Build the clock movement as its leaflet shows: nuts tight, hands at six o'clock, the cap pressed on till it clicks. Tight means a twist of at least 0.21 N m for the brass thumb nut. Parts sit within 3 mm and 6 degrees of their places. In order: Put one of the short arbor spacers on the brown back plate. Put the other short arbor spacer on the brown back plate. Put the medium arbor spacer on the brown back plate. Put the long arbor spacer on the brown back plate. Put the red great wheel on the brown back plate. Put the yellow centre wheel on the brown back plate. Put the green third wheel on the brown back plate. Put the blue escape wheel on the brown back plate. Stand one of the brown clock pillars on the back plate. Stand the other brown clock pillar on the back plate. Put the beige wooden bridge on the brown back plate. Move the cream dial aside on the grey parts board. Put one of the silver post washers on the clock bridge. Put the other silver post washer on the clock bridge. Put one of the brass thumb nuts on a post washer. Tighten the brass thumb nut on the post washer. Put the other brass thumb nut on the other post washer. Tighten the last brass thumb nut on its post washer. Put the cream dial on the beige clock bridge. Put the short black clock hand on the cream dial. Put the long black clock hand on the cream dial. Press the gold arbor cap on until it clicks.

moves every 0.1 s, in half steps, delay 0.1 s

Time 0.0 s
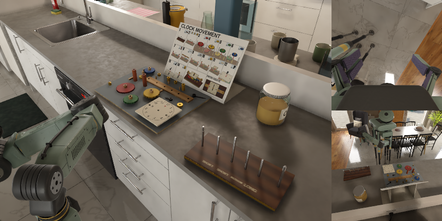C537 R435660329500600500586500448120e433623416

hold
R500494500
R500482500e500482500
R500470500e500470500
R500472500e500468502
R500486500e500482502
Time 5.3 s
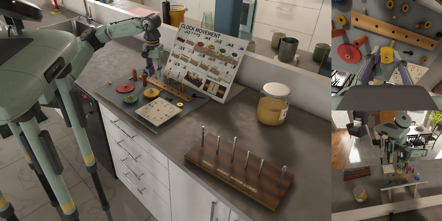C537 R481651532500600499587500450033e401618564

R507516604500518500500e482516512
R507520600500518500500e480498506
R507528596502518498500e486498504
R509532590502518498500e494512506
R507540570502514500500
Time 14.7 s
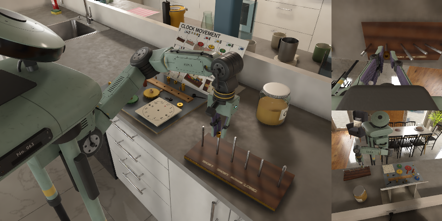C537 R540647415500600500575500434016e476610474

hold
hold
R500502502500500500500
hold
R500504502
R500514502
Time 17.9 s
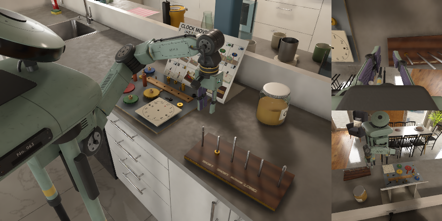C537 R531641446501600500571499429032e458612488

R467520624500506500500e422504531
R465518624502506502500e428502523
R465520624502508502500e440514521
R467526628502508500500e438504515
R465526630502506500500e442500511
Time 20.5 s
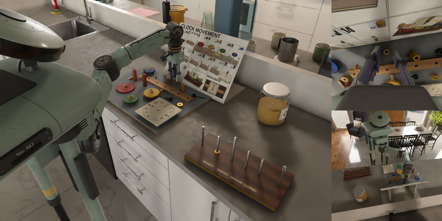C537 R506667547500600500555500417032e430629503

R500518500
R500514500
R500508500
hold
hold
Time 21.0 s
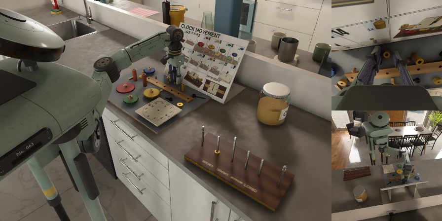C537 R506671547500600500555500417032e430631503

R500500500500500500476
hold
hold
hold
hold
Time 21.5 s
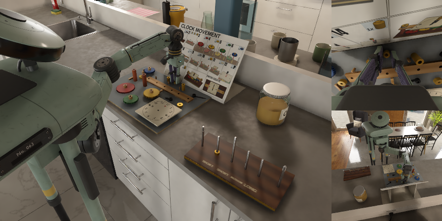C537 R506671547500600500555500417017e430631503

hold
hold
hold
hold
hold
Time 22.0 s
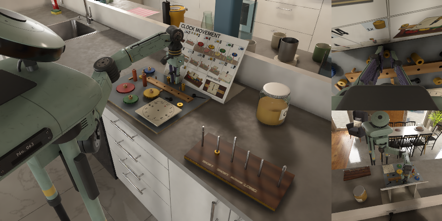C537 R506671547500600500555500417016e430631503

R500480500
R500458496
R506440468500498500500e502464492
R517434434500496500500e496460490
R527442406500494500500e496468492
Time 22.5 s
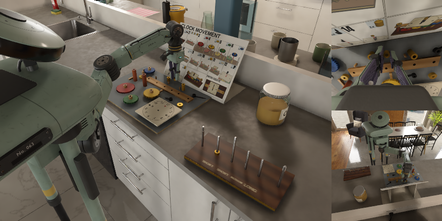C537 R506664544500600500556500417016e430627502

R537454386498494500500e502476492
R543468380498494500500e512480492
R545476380498494500500e520480490
R541474376498494500500
R535468378498492500500
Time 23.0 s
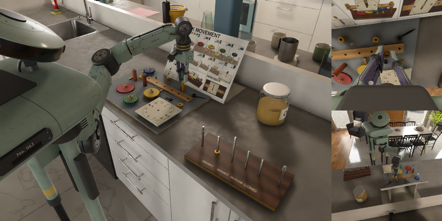C537 R516652515500600501560501420016e431620500

R537470376498494500500
R541472376498494500500e546474480
R541474374498494500500e550468474
R537472378498494500500e552468472
R537470378498494500500e556470469
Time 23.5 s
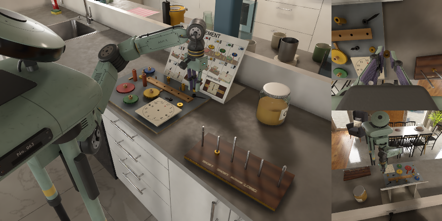C537 R526644482500600501565501424016e442613495

R539468376498494500500e560468461
R539472374498494500500e564470455
R537476376498494500500e564472451
R537478380500494500500e564474447
R541476380500492498500e575490445
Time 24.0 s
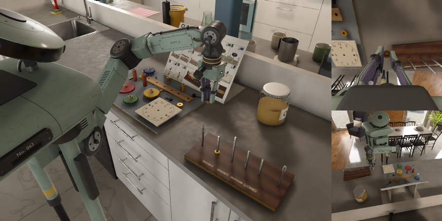C537 R536637449500600500569500428016e458604484

R541478382498492498500e581504443
R541482380498494500500e577498433
R537490386500496500500e563490429
R533496394500496498500e553490432
R525510420500496498500
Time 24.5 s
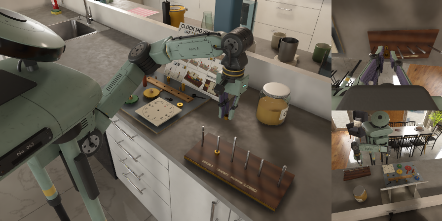C537 R547632417499600500573501432016e478602466

R518522446498496498500
R510526474
R502520492
R500512498500500500500
hold
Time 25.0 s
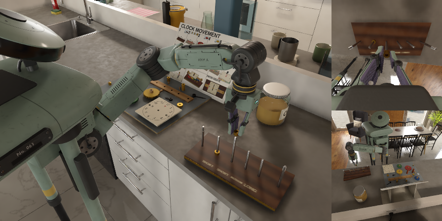C537 R551636405500600500575500434016e484603459

R500502500
hold
hold
hold
R498504500
R496508500
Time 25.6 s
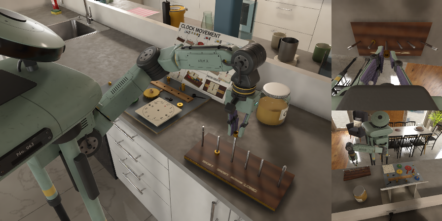C537 R551637404500600500575500434016e485604459

R498510500
R500512502
R500512502
R500510502
hold
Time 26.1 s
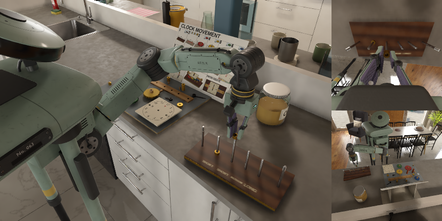C537 R550640405500600500575500434016e484605461

hold
R498500500
hold
R498502500
R498512500
R498526500e498506506
R498544500e500512510
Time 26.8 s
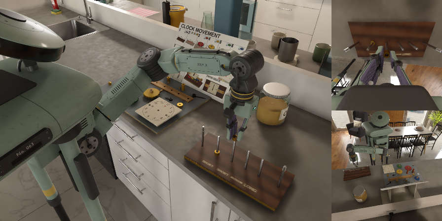C537 R550642405500600500575500434016e484606461

R498556500e504520514
R498564500e506526516
R498566500e504528516
R498560502e502526516
R498552504
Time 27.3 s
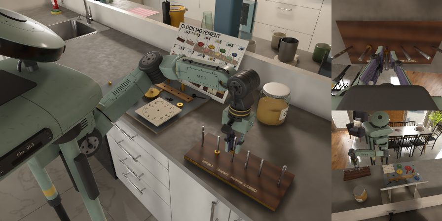C537 R550657405501600500575499434016e485611465

R496542502
R496534500
R498522500
R498514500500500502514
R498508500502500502512
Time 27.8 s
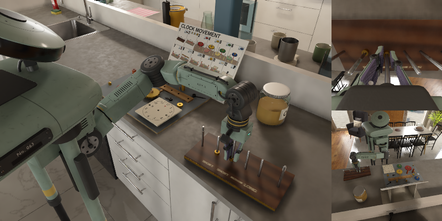C537 R550666405500600500575499434016e486615468

hold
R500498500500500500500
hold
hold
hold
hold
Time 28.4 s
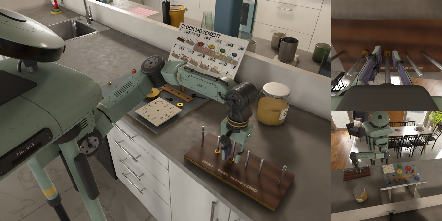C537 R550666405500600500575500434028e486616467

R500480500
R502452502
R502416500e492460482
R500394498500500500504e490450474
R498394500e492454474
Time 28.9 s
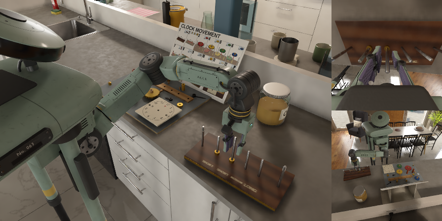C537 R551654405500600500575500434028e485612466

R494412512e488466484
R486438552e470476516
R473460594500502500500e452488548
R467478622e439500567
R467490630e437508567
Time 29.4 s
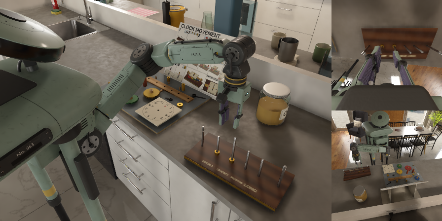C537 R546635418500600500575499434032e478603467

R473496634502502502500e439512561
R477500636e444516553
R477504632e446518548
R473506630500502500500e446518544
R467508632e442518541
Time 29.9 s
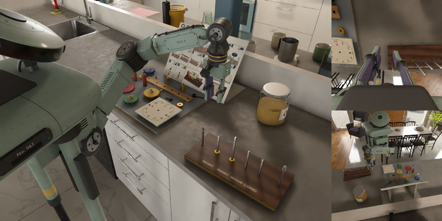C537 R539635454500600500574500433032e462607483

R461512636e440520541
R457514632e442518535
R455512626502502500500e446518530
R451520626e448522528
R451526624e450524526
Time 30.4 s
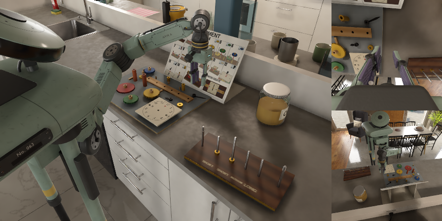C537 R528638489500600499573499431032e446612493

R447530624502502502500e450524522
R443528621e454520518
R445528618500502500500e458510512
R447528618e462498506
R447532618e470502506
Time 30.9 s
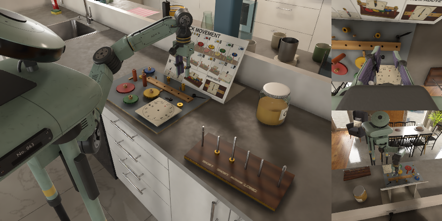C537 R513645521500600499572499430032e433618499

R445534616502502500500e480512508
R447540608e486522508
R453544594e492524508
R463550570
R478548544
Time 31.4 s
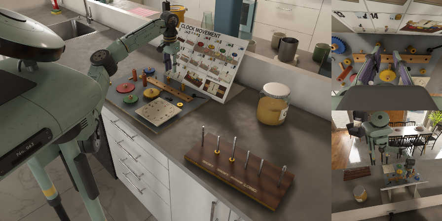C537 R499656549500600499571499430032e429621501

R490542522
R498528508
R500514500
R498504500
R498500500
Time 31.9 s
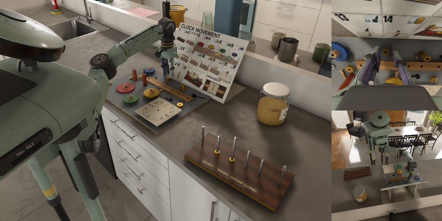C537 R497664553500600499571500430032e427626502

R498500500
hold
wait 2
R500512502
R498524502
R498530502
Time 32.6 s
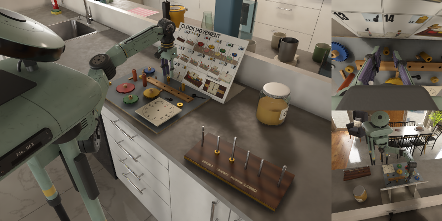C537 R497665554500600500571500430032e426627502

R498528500
R500520498
R502512500
hold
R500502500
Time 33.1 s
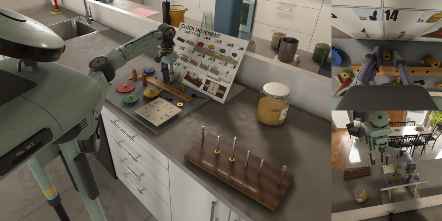C537 R496671554500600500571500430032e424630503

hold
R500500500502500500476
hold
hold
hold
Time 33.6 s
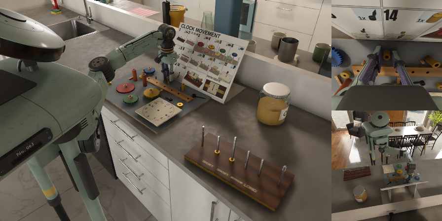C537 R496671554500600501571500430022e424630503

hold
hold
hold
hold
hold
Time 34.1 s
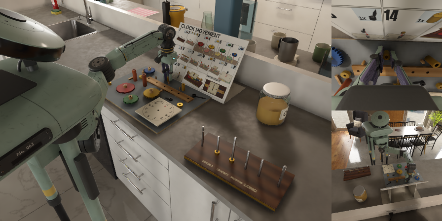C537 R496671554500600500571500430016e424630503

hold
R500480500e504482496
R502458494
R518440466
R537436436
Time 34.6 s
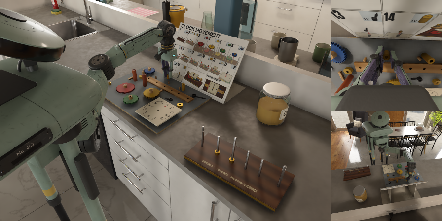C537 R497665553500600500571500430016e425627503

R549440408e514466490
R557448391e516466488
R563458385498498500500e526472488
R567468385e536480488
R565474383e540482488
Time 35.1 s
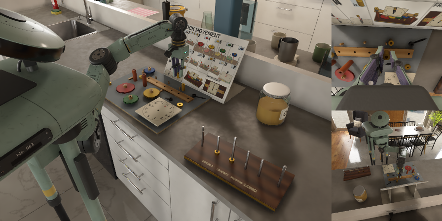C537 R511651527500600501572501430016e429619500

R563474377498498500500e544480486
R559474381e546478482
R559474381e554478478
R557472381e556478475
R553472376e558476471
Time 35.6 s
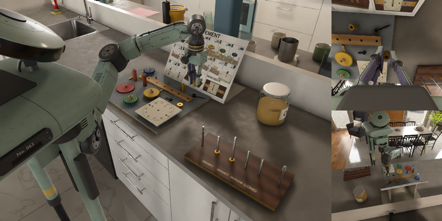C537 R528644494500600501572501431016e441613495

R553474372500498500500e560476467
R551480370e564478463
R549488374e560484461
R545492376498498498500e562486457
R543488376e562484451
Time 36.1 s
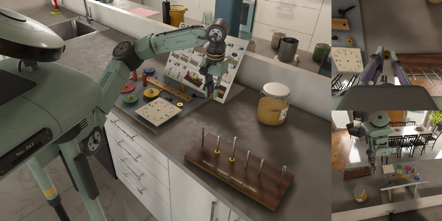C537 R541639461499600501573501432016e458607486

R543486372e567482443
R543488366e571484435
R539492366500498500500e567488431
R535496366e565492427
R531498368e559494423
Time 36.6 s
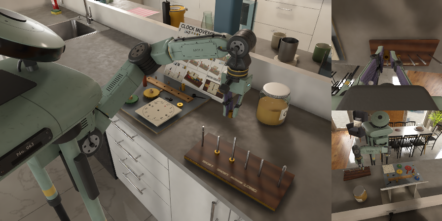C537 R552636425499600501574501433016e476603469

R531504376e555500422
R531510390498498498500e549506428
R525524416e536510448
R517534442
R506532472
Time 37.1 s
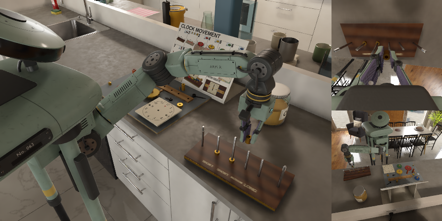C537 R560640397499600500575501434016e490604450

R500526494
R498514502500500500500
R500506502
hold
hold
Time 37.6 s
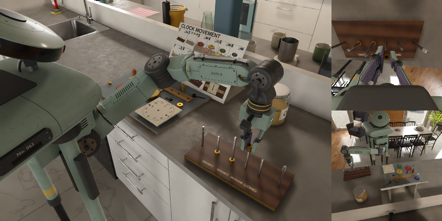C537 R560644395500600500575500434016e492606450

R500498502
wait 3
R502502502
R502504504
R500508504
R500508502
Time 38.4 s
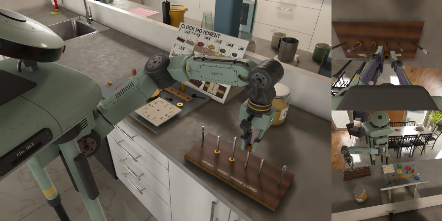C537 R560645396500600500575500434016e492606450

R500508500
R500510500
hold
hold
hold
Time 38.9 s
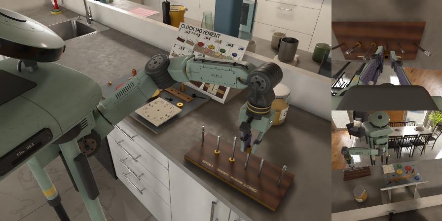C537 R560647396500600500575500434016e492607451

R498514498
R498528498
R498544500
R498554500e502518516
R498560500e502520516
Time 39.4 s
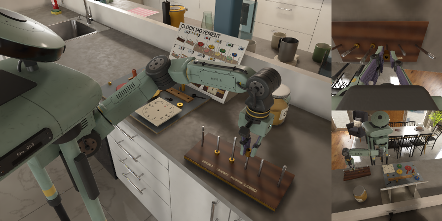C537 R560652396500600500575500434016e492610453

R498558500e502522514
R500548500e504520510
R500536500
R500524500
R500516500500500500514
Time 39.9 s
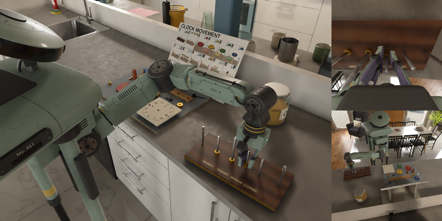C537 R560665396500600500575500434016e493614455

R500508500500500500512
hold
hold
hold
hold
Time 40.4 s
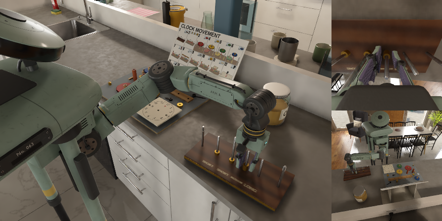C537 R560667396500600500575500434028e493616456

R500480500
R498454500500500500504
R498416498e492462480
R500388500500502500500e488450472
R498378510500512500500e488452472
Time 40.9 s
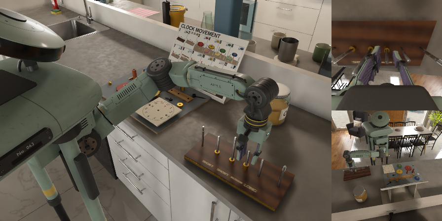C537 R560655396500600500575500434032e493612454

R494390528500522500500e484462484
R479422564500528500500e470474524
R465452598500530500500e453484562
R457476618500530500500e443496581
R453486630500532500500e437504587
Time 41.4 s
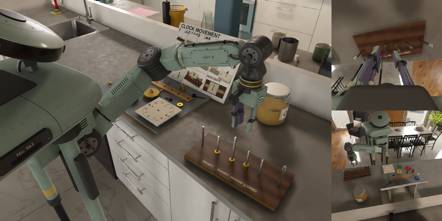C537 R555633411501600500559499419032e486602457

R455492628502532502500e437510579
R459496624502530502500e441514569
R461500624500530502500e441518563
R459504630500532502500
R459508628502532502500
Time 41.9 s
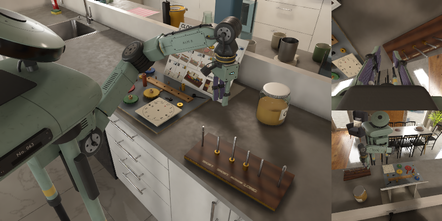C537 R544631445501600500533499406032e469605477

R459512626502532502500
R459516622500530500500e444524545
R457520626500530500500e442522541
R455524624502530500500e434510533
R455528622502532500500e436506527
